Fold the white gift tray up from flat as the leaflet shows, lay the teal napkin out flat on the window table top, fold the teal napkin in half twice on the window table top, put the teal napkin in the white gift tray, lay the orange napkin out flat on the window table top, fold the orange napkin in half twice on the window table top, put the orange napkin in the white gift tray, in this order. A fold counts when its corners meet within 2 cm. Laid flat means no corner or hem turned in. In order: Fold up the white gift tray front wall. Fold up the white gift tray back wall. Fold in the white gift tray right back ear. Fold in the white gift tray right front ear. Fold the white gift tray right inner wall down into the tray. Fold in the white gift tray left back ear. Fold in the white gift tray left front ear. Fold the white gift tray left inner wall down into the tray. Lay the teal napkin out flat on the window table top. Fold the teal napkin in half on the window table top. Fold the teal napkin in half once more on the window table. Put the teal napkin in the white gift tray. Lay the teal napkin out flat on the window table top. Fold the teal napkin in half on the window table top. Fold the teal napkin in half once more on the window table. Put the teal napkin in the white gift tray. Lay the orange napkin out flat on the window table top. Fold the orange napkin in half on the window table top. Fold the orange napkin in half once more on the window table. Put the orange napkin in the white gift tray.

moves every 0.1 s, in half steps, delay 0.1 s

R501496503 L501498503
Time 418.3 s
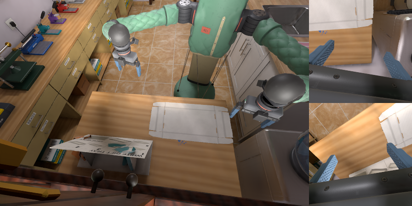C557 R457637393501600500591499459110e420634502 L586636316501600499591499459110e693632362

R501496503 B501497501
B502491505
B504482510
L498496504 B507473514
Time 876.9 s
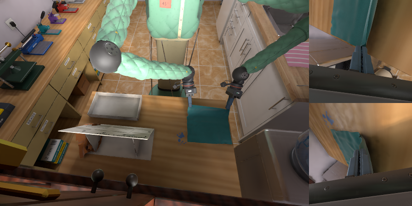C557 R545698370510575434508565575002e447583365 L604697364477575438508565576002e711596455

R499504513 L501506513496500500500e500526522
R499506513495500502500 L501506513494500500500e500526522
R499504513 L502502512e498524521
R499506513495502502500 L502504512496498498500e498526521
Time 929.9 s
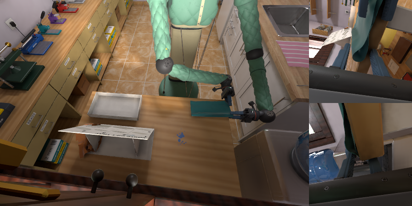C557 R615713376488511401501599511018e506657429 L610711360401511512511599500033e680687478

R497498501 L497498501500500500478
hold
hold
L499496502
hold
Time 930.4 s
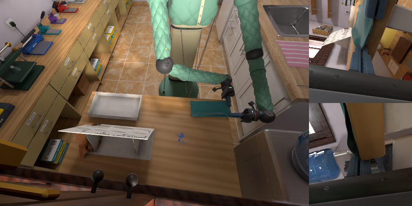C557 R615713376488510401500599510002e506657429 L610711359401511512511599500002e680687478

hold
R494490504500502489500e498500499 L494488504499500493500
R490480504499502480500 L490478504498500484500
R490474504499502476500 L490474503497500481500
R490472503497502475500 L490474503497500481500
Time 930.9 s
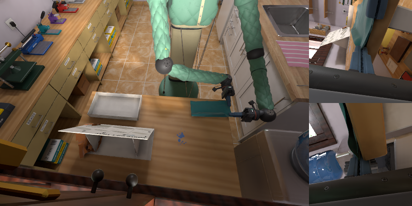C557 R614711377488511401507599510002e504657428 L609710360402517512517599499002e682686478

R486476503495502474500 L490480504497500480500
R483480504496504473500 L488484504496500477500
R483484504497504471500e485510509 L488484502496500477500
R488484504496502473500 L488484502496500477500
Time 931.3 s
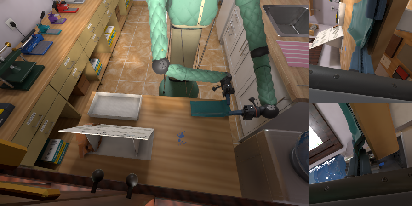C557 R611707377488511401527596508002e499659430 L607706360406532511531595497002e688682477

R488482502494502472500 L488484502496500477500
R486484503495504470500 L488486502497500475500
R486482503497504471500 L488484504497500475500
R484480502497502471500e485510509 L488482504497500475500
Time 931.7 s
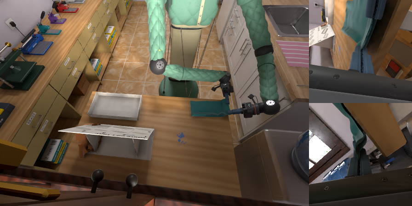C557 R609704377488511401547588504002e495662432 L605703360413547510547588495002e693678475

R481478503495502470500 L484482502498500473500
R477476504494504467500 L480480501497500471500
R476476505495504465500e478514513 L480478503496500468500
R476474505495504464500 L479478504495500465500
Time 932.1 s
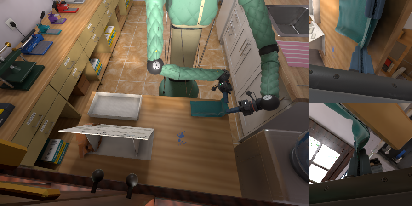C557 R605700377488511401565576501002e489664435 L602700360424564509564577493002e696672470

R476478505496504466500 L481480505496500466500
R476476505495504465500e476512516 L480476503496500466500
R476476505495504465500 L480474503496500468500
R477478504496504466500 L478476502496500468500
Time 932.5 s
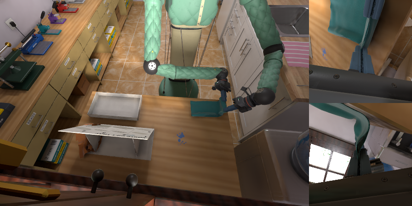C557 R601695377488511401583556496002e483667438 L597696360442581507581559491002e698667462

R474480505496502466500 L475480503496500468500
R468480504496502468500e471510514 L473480502496500466500
R465482507496504468500 L471482503496500466500
R467480506496504468500 L471482503496502468500
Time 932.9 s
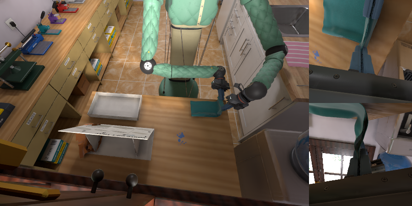C557 R595692378489511401594534493002e477670442 L592692361463593505592538490002e695663453

R469480507495504470500e473510519 L473480504496502468500
R469480507495504470500 L473478504496500466500
R467482506496504468500 L473478502496500466500
R467484506496502468500e471508518 L471482503496500468500e463468437
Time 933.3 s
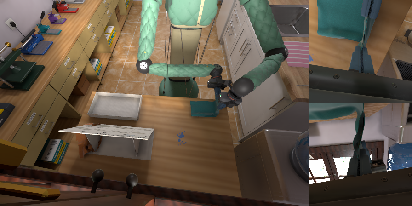C557 R589688378488511401599511490002e470673447 L587689361486599502598514489002e688660442

R467492506495502470500 L471490503496500473500e472456437
R470502505497504471500 L473502502497500475500e476454441
R473510504497504471500 L475510503497500480500e475460449
R471510503496504468500 L473510502497500480500e472460448
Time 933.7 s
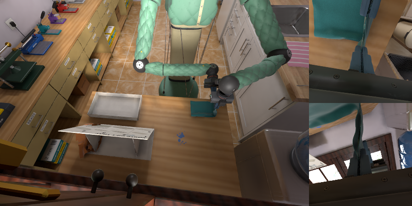C557 R582687379489511401599488488002e464675452 L581688361507600499599493489002e682652430

R470510505495502470500 L473508502497500480500e467460448
R470510505497502471500 L471508503497500480500e461460447
R470508505497502471500 L473506502497500480500e457460450
R470512505497504471500 L473508504497502480500e455460452
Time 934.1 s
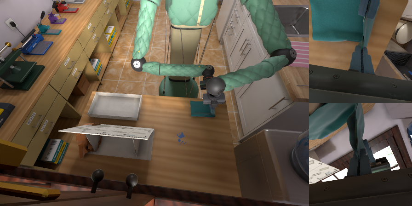C557 R576689379489510401593466486002e459678458 L575690361522597497597477489002e676643420

R468516504496504466500 L470512505497502480500e450462452
R469518507496504462500 L470518505497500480500e447464455
R469520507494504461500 L470520505499500482500e446468457
R468520504493504463500 L473520504499500482500e445468460
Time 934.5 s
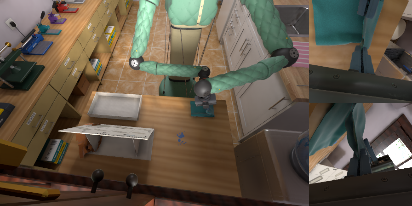C557 R570693379489511401581443485002e454681465 L569694362537593495592463489002e667635410

R470522505495504464500 L472520506499500482500e439468460
R472518506495504464500 L473516504496500483500e437468464
R481512505496502477500 L481508503498500488500
hold
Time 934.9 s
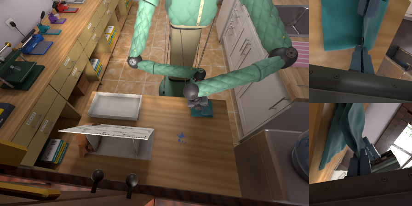C557 R564698380489510401562423485002e451685473 L564699363549587494586451490002e656628402

L501498503
hold
hold
hold
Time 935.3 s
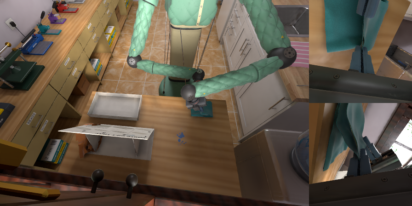C557 R563698380489510401559421486002e450685474 L563699363550586494586449490002e655627401

hold
R490506503500502489500 L490504503500500496500e476484486
R481514503497502480500 L482512501499500493500e459468475
R477518504496502477500 L478514502497500490500e448464473
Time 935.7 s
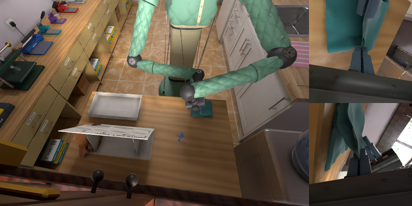C557 R562699380488510401555418485002e450685475 L562700363552585494585448490002e653626400

R476516505496502477500 L479514504499500491500e448468475
R478516506496502477500 L479512504499500491500e447470476
R478516506496502477500 L483514506499500491500e444470479
R478516506498502478500 L481514505499500491500e441470480
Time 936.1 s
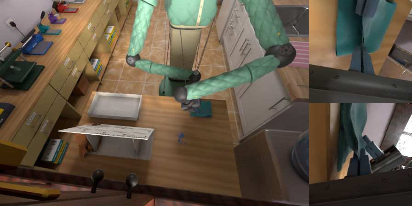C557 R557703380489509401540409487002e447687480 L557704363558581493581442491002e644618395

R481516505498502478514 L481512503499500493514e442474483
R490508504499502487507 L488506504498500495509
R497498503
hold
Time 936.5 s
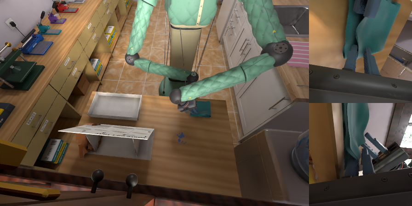C557 R554706381489510401528405487009e445687484 L554707363562578492578438491016e635612392

hold
hold
hold
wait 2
R502496501
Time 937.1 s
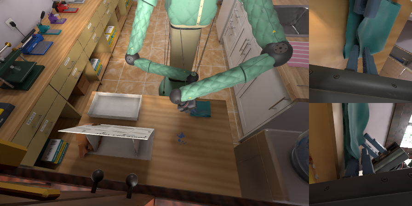C557 R554706381489510401529405487009e445687484 L554707364562578492578438491011e635613392

hold
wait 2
R494498504 L493496501e481492494
R484498507 L486494503500500500504e471484492
R479498509 L481490503
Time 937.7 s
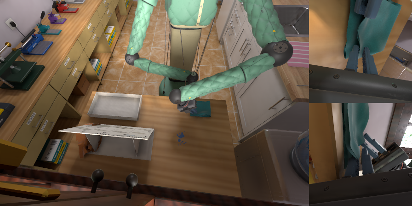C557 R553706381489510401529405487009e444687484 L553707364562578492578438491011e634612391

R482496508498500499505 L481488503
R483498510 L481490505e472496495
R483496510500500500503 L479488504e466486493
R480496511 L477488504
